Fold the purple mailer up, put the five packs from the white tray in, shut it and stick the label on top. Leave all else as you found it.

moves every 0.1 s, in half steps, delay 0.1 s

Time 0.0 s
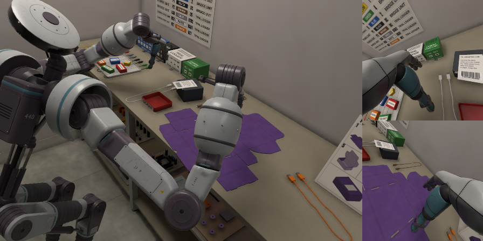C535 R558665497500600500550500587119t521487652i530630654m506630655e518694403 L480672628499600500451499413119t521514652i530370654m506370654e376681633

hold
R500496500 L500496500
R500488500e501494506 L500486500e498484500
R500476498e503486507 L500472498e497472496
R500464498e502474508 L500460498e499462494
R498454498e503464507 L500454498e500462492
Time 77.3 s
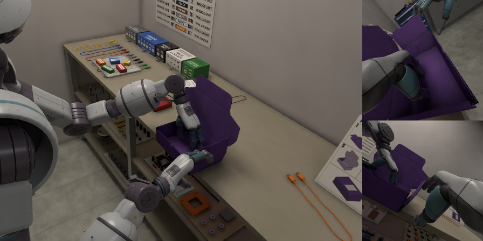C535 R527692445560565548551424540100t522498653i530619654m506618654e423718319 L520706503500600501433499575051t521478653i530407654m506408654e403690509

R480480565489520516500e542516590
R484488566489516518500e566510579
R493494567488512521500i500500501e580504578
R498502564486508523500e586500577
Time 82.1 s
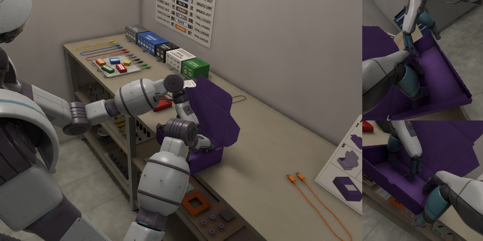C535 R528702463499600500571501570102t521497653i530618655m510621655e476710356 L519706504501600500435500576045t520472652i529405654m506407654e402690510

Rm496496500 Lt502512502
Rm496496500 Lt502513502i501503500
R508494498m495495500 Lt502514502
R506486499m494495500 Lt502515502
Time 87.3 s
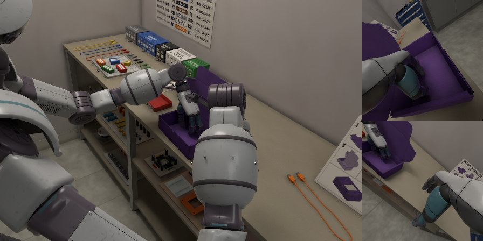C535 R549654420490599489569515571100t521498653i530618655m506618655e522652310 L520706530499600500435499576041t523471653i530413654m506407654e406680519

R566528402505500495500e445478393 L506520582t497510501i500496501
R567526404505500495500 L504520564i499497500m499501500
R565528404505498495500 L502520542
R563526404505498495500 L501520524
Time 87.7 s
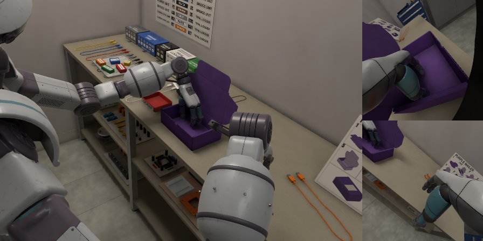C535 R562658401494600494569509572100t521498653i530618655m506618655e511648288 L521706545499600500435500576051t521479654i530408655m506406655e410672523

R561524407505498495500e447470425 Lm500501500
R562524409505500495500e449500449 L499520506502500502500
R562526409505500495500e452518462 L499520504t499501499i500500501
R557524418503500495500e460520473 Lt500500499i501500501
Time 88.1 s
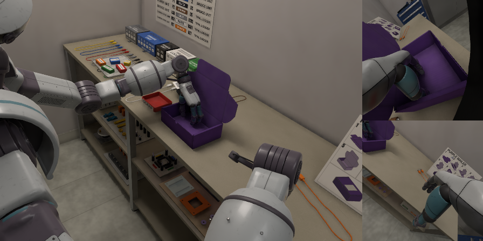C535 R575662382497600498568503573100t521498653i530618655m506618655e500642273 L522706548499600501435499576053t520481654i529407654m505407654e411671523

R543518437502498498500 Lt500499499
R528512464500500498500
R514506487500500498500 Lt500499500
R504504499 Lm500499500
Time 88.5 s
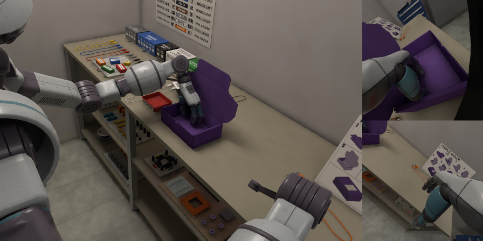C535 R584666368499600501567500574100t521498653i530618655m506618655e494646269 L522706548500600501435499576051t521479653i530407655m505407655e411671523

hold
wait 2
Li500499500
R501500504
R499498506 Lt500499500
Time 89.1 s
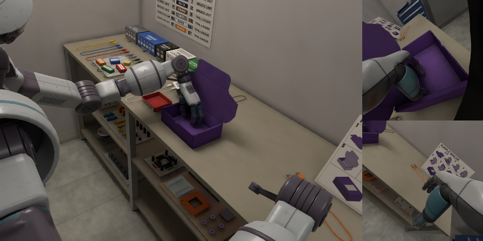C535 R584666368500600500567500574100t521498653i530618655m506618655e494646269 L522706548500600501435499576051t521478653i530407655m505406655e411671523

hold
hold
hold
R519502513t500502500i500499500m500499500 L498508502t501503500i500497500m501498500
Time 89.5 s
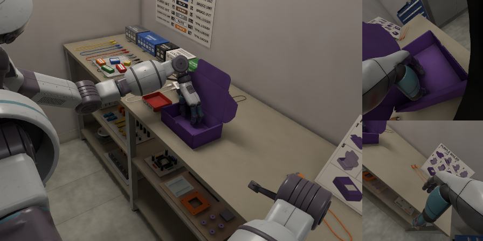C535 R583665368500600500567500574100t521498653i530618655m506618655e494646269 L522706548499600501435499576050t521477653i530406655m505406655e411671523

R532502520t500506500i500496500m500495500 L496490503t501506500i500494500m501495500
R530500517t500509500i500492500m500492500 L491454498t501507500i501493500
Rt500510500i500490500m500489500 L486416492i500496500m500497500
R500500498t500511500i500489500m500489500 L479390486t500502500i500500501
